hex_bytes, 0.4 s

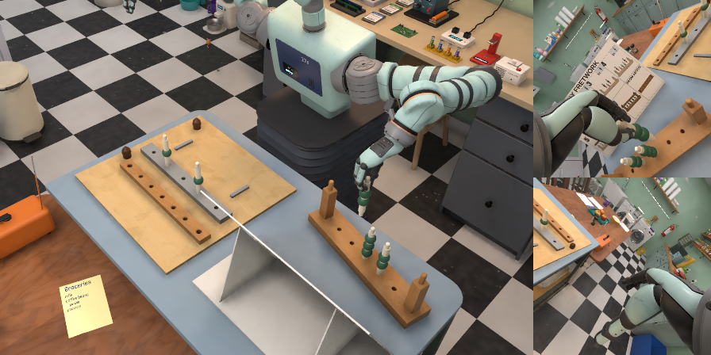R -333 700 1464, 0 100 0, -75 0 -66, 81, tips 13 -10 103, 18 89 104, 3 90 105. L 240 769 807, 1 100 -1, 83 0 56, 10, tips 13 -27 105, 18 -49 105, 3 -50 105. Base. Camera 993, 2 69 73, 100 -4 0

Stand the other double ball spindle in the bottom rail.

8008008008008008000008008008008008008008008008007F27ECA48800800800E8D800800800800800800800800800800800800
